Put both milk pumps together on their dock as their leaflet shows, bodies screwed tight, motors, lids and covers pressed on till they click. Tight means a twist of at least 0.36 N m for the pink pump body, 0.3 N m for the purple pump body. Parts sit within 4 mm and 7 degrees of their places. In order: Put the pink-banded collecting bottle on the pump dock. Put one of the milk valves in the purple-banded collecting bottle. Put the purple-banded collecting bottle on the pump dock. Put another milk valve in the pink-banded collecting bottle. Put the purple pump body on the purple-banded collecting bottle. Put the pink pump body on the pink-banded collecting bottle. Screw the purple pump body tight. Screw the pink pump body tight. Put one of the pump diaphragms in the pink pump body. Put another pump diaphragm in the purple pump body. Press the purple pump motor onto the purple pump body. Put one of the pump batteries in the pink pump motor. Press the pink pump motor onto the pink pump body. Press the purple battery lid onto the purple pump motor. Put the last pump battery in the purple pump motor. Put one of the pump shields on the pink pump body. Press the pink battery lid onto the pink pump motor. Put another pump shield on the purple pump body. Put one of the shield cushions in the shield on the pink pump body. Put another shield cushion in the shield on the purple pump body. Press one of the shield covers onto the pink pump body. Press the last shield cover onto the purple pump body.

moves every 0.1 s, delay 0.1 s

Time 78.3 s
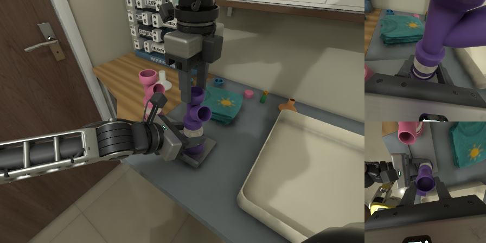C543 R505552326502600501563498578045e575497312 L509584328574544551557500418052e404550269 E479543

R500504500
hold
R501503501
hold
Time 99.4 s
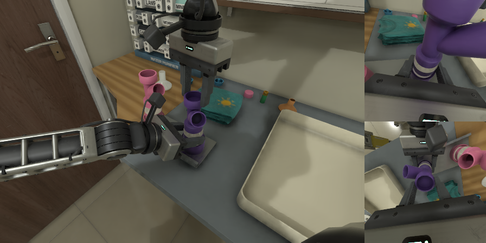C543 R506555327499600500431500572045e576491308 L509584328576544549555499416065e403548269 E479543

R500500500500504500500 L486492492501497501500
R500500500500522500500 L477488486500497500500
R500500500500542500500 L470484482500497500500
R500500499500550500500 L463484482500493501500
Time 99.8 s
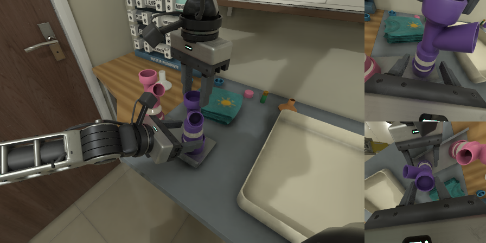C543 R506555327499600500451500587045e575490307 L501580323573544553558500419076e394548262 E479543

R500500499500548500500e495487492 L458486487499488501503
R500500500500530500500 L457494500499480501500
R500500500500510500523 L459499514499473501495e494520483
L468503528500470500500e509523500
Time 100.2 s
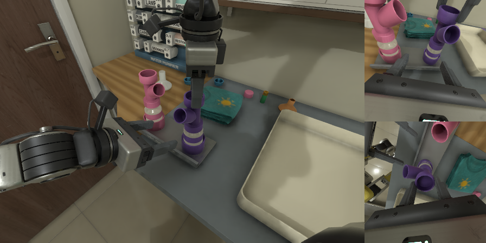C543 R506555327500600501504499600045e574486305 L483575320558545568576501435078e387552250 E479543

R500499500 L477505538501470499500
R500492500 L487505538501475499500
R500483501500498500500 L494504531502482500500
R498477502500494500500 L498502518501490500500
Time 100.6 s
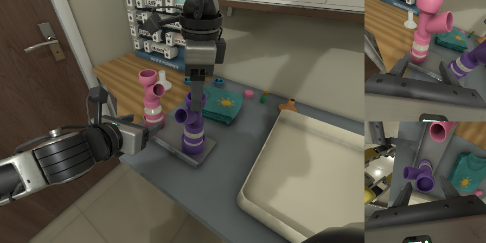C543 R506553327499600501504499600068e574485304 L474576335528544585595500469074e396561257 E479543

R496477503500488500492 L500501506500496500500
R495483505500480500500
R493489507500474500500
R492493508500471499500
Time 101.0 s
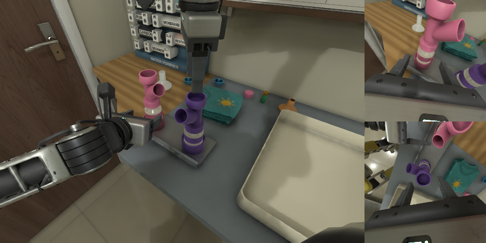C543 R504544329499600500480499598060e572485305 L474577338522544587597501475074e397562258 E479543

R492495508500469499500
R492496508500469500500
R492496508500469500500
R491495507500469500500
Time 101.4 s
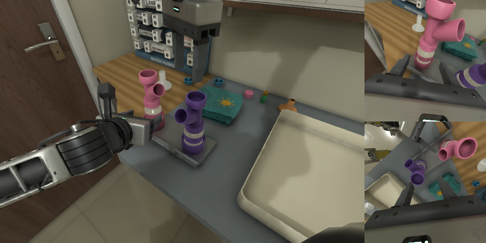C543 R501542332500600500438500578060e568488309 L474577338522544587597501475074e398562258 E479543

R490495507501469500500
R491495507501470500500e491502504
R492496507500470500500e491502504
R491496507500469500500e490504505
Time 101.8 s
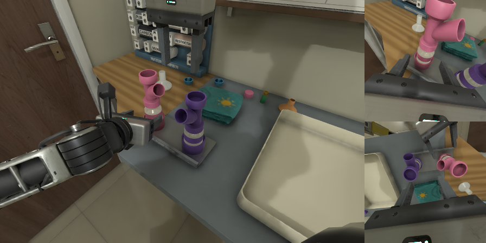C543 R497539335500600500409500542060e564489311 L474577338522544587597501475074e398562258 E479543

R491496507500469500500e490505505
R491497506500469500500
R491497506500469500500
R491498507500469500500
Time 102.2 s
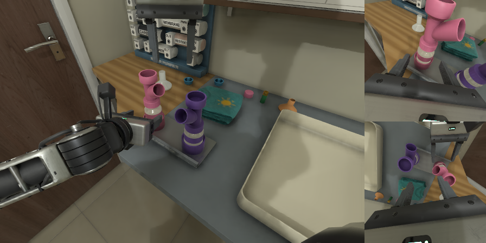C543 R493538338500600500400500495060e559492313 L474577338522544587597501475074e398562258 E479543

R491498507501469500500
R492499506501470500500
R492499506500470500500
R491500506500469500500
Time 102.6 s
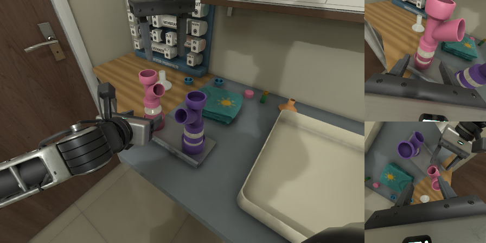C543 R489537341500600500413500450060e555494315 L474577338522544587597501475074e398562258 E479543

R491501506500469500500
R492501506500469500500
R492502506500469500500e491504502
R492503506500469500500e491503501
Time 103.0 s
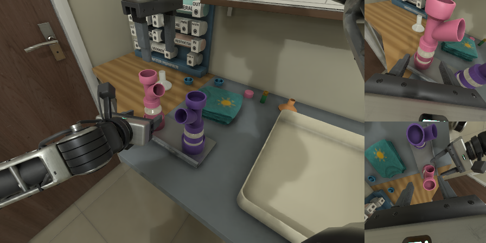C543 R485537344500600500446500416060e550497317 L474577338522544587597501475074e398562258 E479543

R492504506500470500500
R492504506500470501500
R492505505501469500500
R493506505501469500500
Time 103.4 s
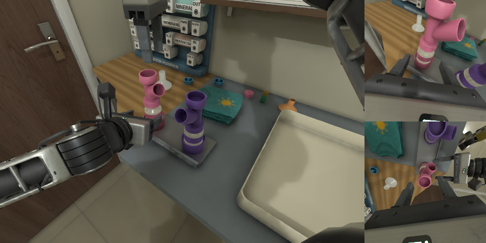C543 R482539347499600500490500401060e546499318 L474577338522544587597501475074e398562258 E479543

R493507506500469500500
R493508506500470500500
R493509505500471500500
R494507504500476500500
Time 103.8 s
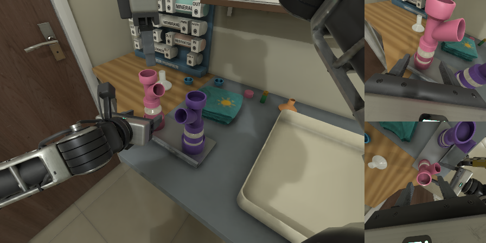C543 R479542349500600500536500407060e542503319 L474577338522544587597501475074e398562258 E479543

R496506503500482500500
R498503502500491500500
R499501500500497500500
R500500500
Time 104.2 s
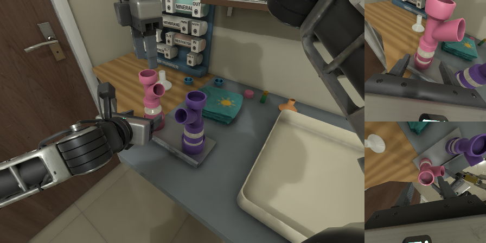C543 R477544350500600500556500417060e541504320 L474577338522544587597501475074e398562258 E479543

hold
L500501501
R500503499 L501502503
R500506498 L502504506
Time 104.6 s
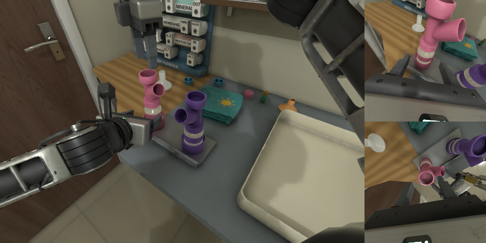C543 R477545350500600500556500417060e541504320 L474577339522544587597501475074e398562258 E479543

R500510498 L503506510
R499513499 L504508514
R499514499 L504509517
R500512500 L505509518e509500508
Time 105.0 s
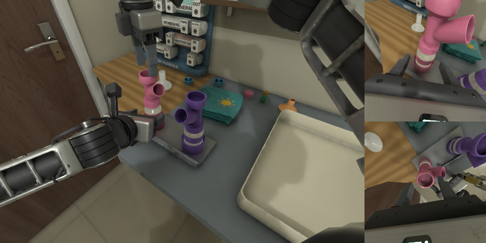C543 R477550349500600500556500417060e542507321 L475580344522544587597501475074e401563261 E479543

R500509500 L505508516e508499508
R500507500500500500460 L504507514
R500504500500500500460 L502505510
R500501500500500500460 L501503506
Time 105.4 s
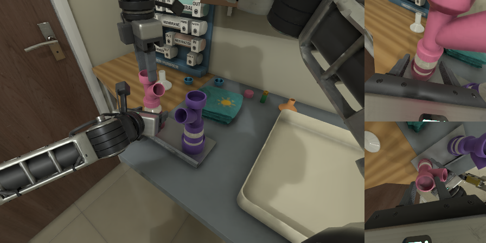C543 R477553349500600500556500417045e543508321 L477583351522544587597501475074e404563264 E479543

R500501500500500500490
R500501500500500500490 L500500501
R500501500500500500490 L500500500500500500460
L500500500500500500460
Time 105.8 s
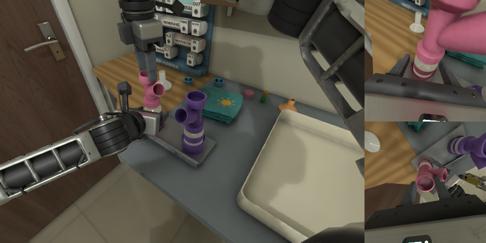C543 R477553349500600500556500417045e543508321 L477584351522544587597501475072e405563264 E479543

L500500500500500500460
L500500500500500500490
L500500500500500500490
L500500500500500500490
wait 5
R500502500500521500500e500496499
R500504500500542500500
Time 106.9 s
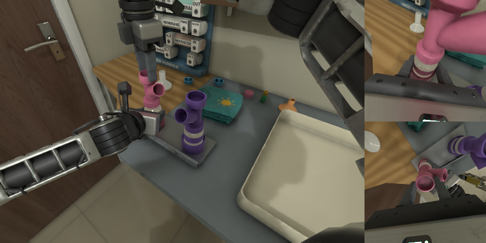C543 R477553349500600500552500415045e543507321 L477584351522544587597501475051e405563264 E479543

R500504500500550500500
R500504500500551500500
R500504500500550500500
R500504500500550500500
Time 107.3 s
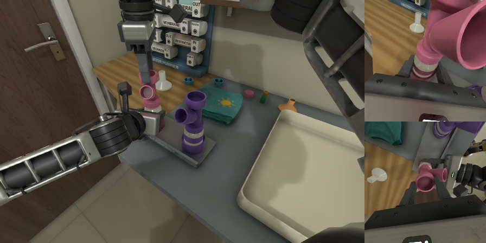C543 R477553349499600500481500402045e543505320 L477584351522544587597501475051e405563264 E479543

R500504500499551500500e499494498
R500504500499551499500e498493497
R500504500500550499500
R500504500500550500500
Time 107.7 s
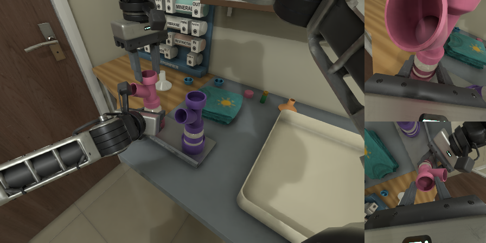C543 R477553349500600500418500442045e542503319 L477584351522544587597501475051e405563264 E479543

R500504500500551500500
R500504500500551500500
R500504500500550500500
R500504500499550500500
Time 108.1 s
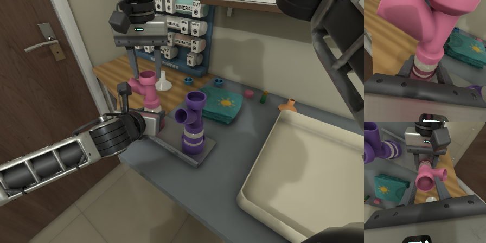C543 R477553349500600500401500515045e542501318 L477584351522544587597501475051e405563264 E479543

R500504500499551500500e497492496
R499504500500551500500
R499504500500550499500
R500504500500550500500
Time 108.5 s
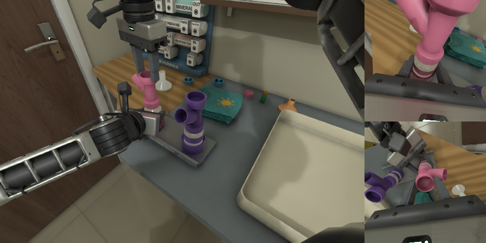C543 R477553349500600500439500579045e541497317 L477584351522543587597500475051e405563264 E479543

R500504500500551500500
R500504500500547500500
R500504500500529500500
R500504500500511500500
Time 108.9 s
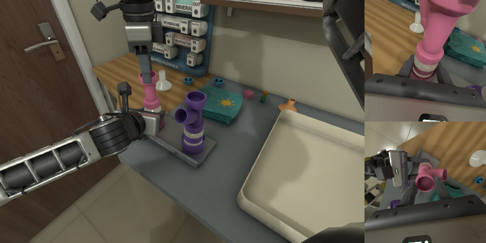C543 R477553349500600500503500600045e540495315 L477584351522544587597501475051e405563264 E479543

hold
hold
R500502500500500499515
R500501500500496499512
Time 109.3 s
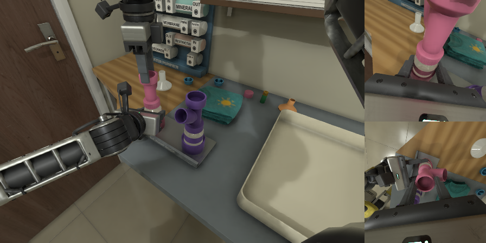C543 R477553349500600500508500600045e540495315 L477584351522544587597501475051e405563264 E479543

R500500500500477500500
R500498500500457500500
R500499500500448500500
R500499501499447500500
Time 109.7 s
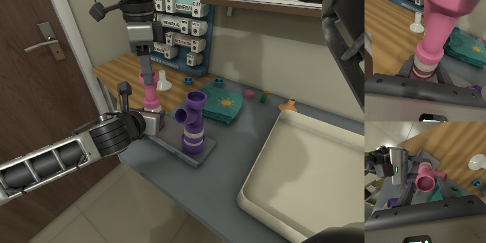C543 R477553349501600500464500593057e541497316 L477584351522544587597501475051e405563264 E479543

R500499500499447500500
R500500500500446500500
R500500500500446500500
R500500500500447500500e501504502
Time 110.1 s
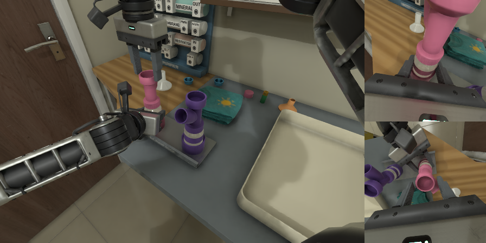C543 R477553349501600500407501537057e541501318 L477584351522544587597501475051e405563264 E479543

R499500500500447501500
R500500500500446500500
R500500500500446500500
R500500500500447500500
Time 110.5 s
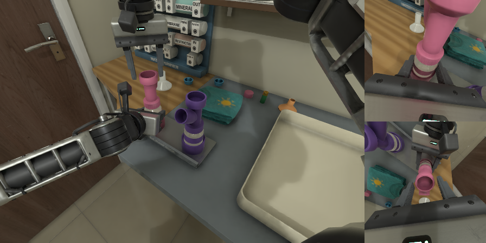C543 R477553349501600500409501458057e542503319 L477584351522544587597501475051e405563264 E479543

R500501500500447500500
R500500500499447500500
R500500500499447500500
R500500500500446500500e501501500
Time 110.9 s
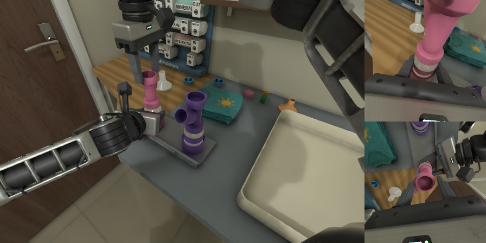C543 R477553349501600500468500405057e542506320 L477584351522544587597501475051e405563264 E479543

R500501500500446500500
R500501500500447500500
R500501500500447500500
R500501500499446500500
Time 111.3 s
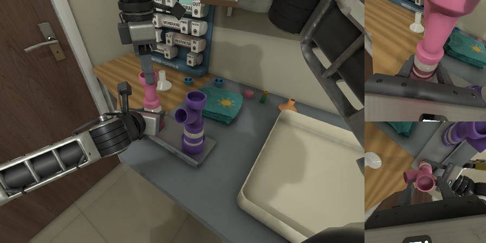C543 R477553349501600500548500412057e542508321 L477584351522544587597501475051e405563264 E479543

R500502500499446500500
R500502500500450500500
R500501500500470500500
R500500500500490500500
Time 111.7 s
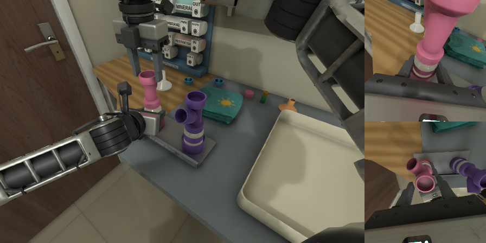C543 R477554349501600500595500469057e542510322 L477584351522544587597501475051e405563264 E479543

hold
R500500500500500500477
hold
hold
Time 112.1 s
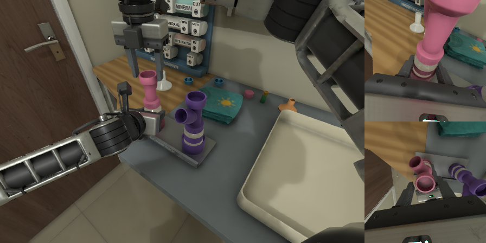C543 R477554349501600500596500472045e542510322 L477584351522544587597501475051e405563264 E479543

hold
R500500500500504500500
R500501500500523500500
R500502500500543500500
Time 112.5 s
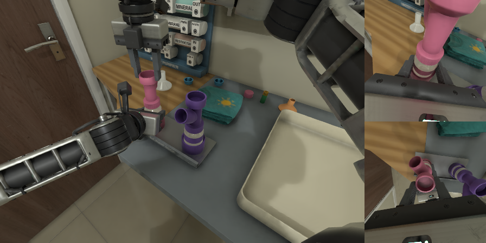C543 R477554349501600500594499465045e542510322 L477584351522544587597501475051e405563264 E479543

R500502500500552500500e501494498
R500502500500553500500
R500502500500554500500
R500502500501554500500
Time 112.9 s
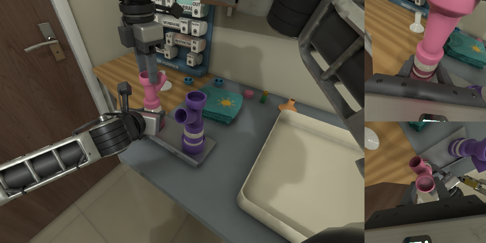C543 R477554349500600500542499409045e542508321 L477584351522544587597501475051e405563264 E479543

R500502500501553500500
R500502500500553500500
R500502501500554499500
R500502500501554499500e498492497
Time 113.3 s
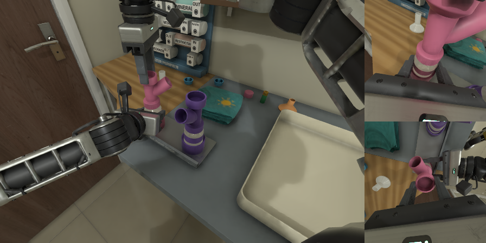C543 R477554349500600499463499407045e542506320 L477584351522544587597501475051e405563264 E479543

R500502500501554499500
R500502500501553499500
R500502501500553499500
R500502500500554499500
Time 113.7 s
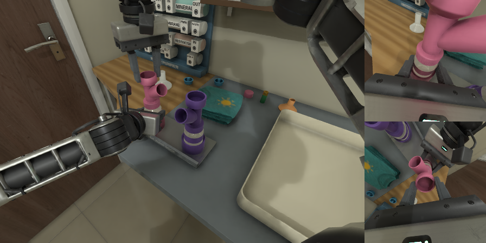C543 R477554349500600500407500463045e542503319 L477584351522543587597500475051e405563264 E479543

R501502500500554499500
R501502500500553499500
R501502500500553499500e496491496
R500502500500554499500
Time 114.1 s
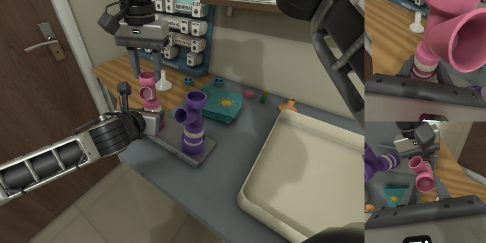C543 R477554349499600500410499543045e542500318 L477584351522544587597500475051e405563264 E479543

R500502500500554499500
R500502500499553499500
R500502500499553499500
R500502499499550499500
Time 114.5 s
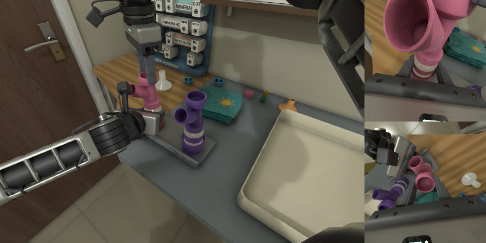C543 R477554349500600500470500595045e541497316 L477584351522544587597500475051e405563264 E479543

R500501499499531499500
R500501499499511499500
hold
hold
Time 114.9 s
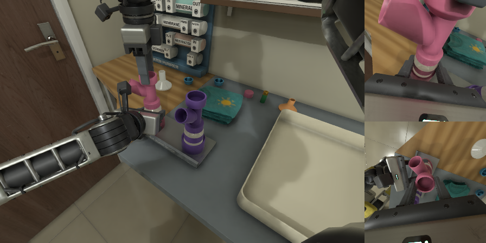C543 R477554349500600501508499600045e540495315 L477584351522544587597500475051e405563264 E479543

R500500500499499500514
R500499500499496501512
R500498500499477501500
R500498500499457500500
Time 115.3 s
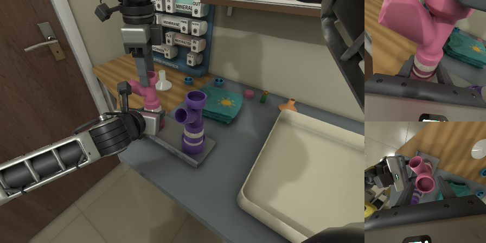C543 R477554349500600500500500600057e541496316 L477584351522544587597501475051e405563264 E479543

R500498500500448500500
R501499500500447500500
R501499500500447500500e502504502
R500500500500446501500
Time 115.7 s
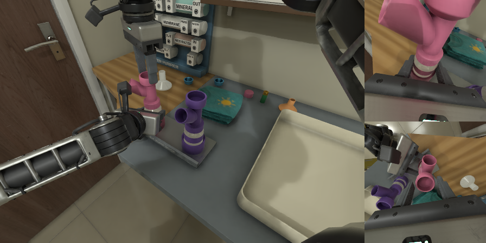C543 R477554349500600499430501571057e541499318 L477584351522544587597501475051e405563264 E479543

R499500500500446501500
R500500500500447500500
R500500500501447500500
R500500500500447501500
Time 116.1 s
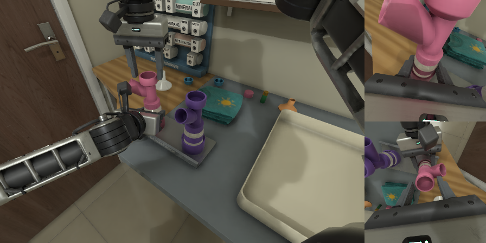C543 R477554349500600499400500497057e542502319 L477584351522544587597501475051e405563264 E479543

R500500500500447500500
R500501501500446500500
R500500500500446501500e501504502
R500500500500447501500
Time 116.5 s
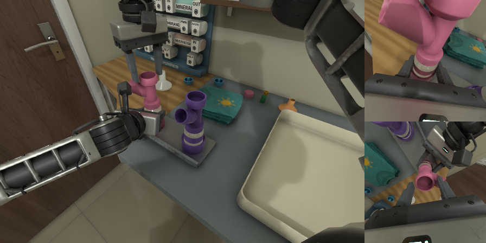C543 R477554349500600499434500425057e542505320 L477584351522544587597501475051e405563264 E479543

R500500500500447500500
R500500500500446500500
R500500500500446501500
R500501500500447501500
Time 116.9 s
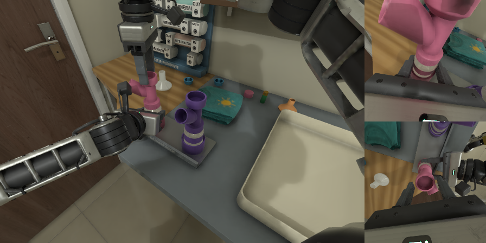C543 R477554349500600499510499400057e543508321 L477584351522544587597501475051e405563264 E479543

R500501500500447500500
R500502500500446500500e499503501
R500502500500446500500
R500501500500451500500
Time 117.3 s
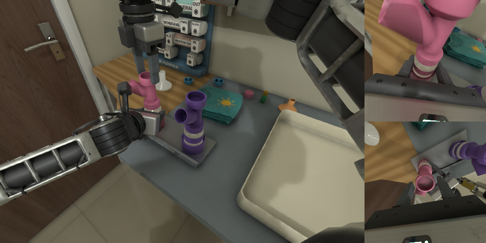C543 R477554349500600499579500439057e542510322 L477584351522544587597501475051e405563264 E479543

R500501500500470500500
R500501500500489500500
hold
R500500500500500500477
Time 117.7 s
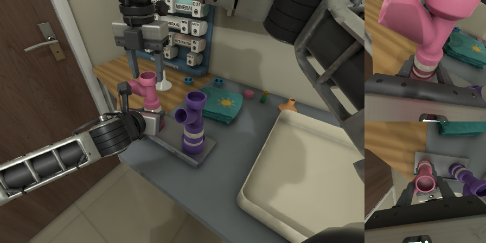C543 R477555349500600499596500473057e542511322 L477584351522544587597501475051e405563264 E479543

hold
hold
hold
R500500500500504500500
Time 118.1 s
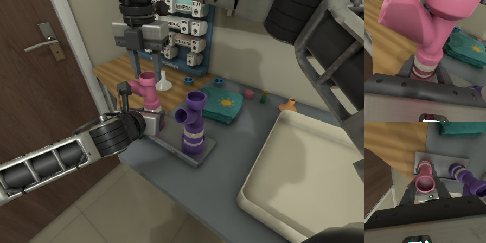C543 R477555349500600499596500473045e542511322 L477584351522544587597501475051e405563264 E479543

R500501500500523500500
R500501500500543500500
R500501500500552500500
R500501500500554500500e501493498
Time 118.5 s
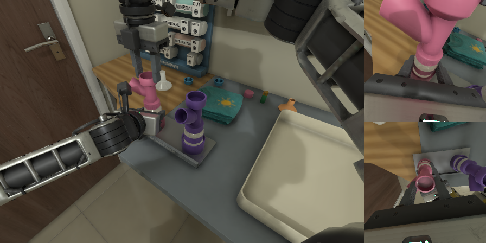C543 R477555349500600499575500434045e543510322 L477584351522544587597501475051e405563264 E479543

R500501500500554500500
R500501500500553499500
R500501500500553499500
R500501500500554499500
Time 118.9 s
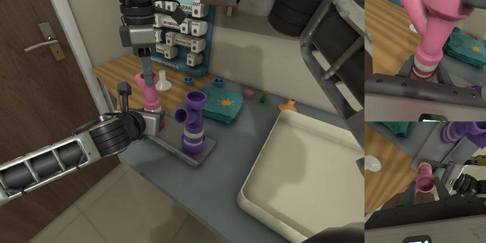C543 R477555349500600499503499400045e543507321 L477584351522544587597500475051e405563264 E479543

R500501500500554500500
R500501500500554500500
R500501500500553499500e499492497
R500501500500553499500
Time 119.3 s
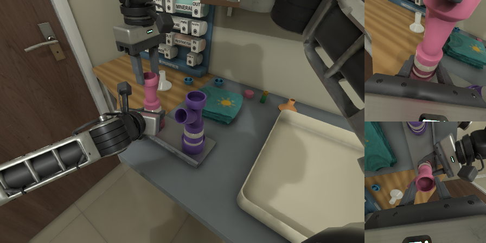C543 R477555349499600499429499430045e543505320 L477584351522544587597501475051e405563264 E479543

R500501500500554499500
R500501500500554499500
R500501500500554499500
R500501500500553499500
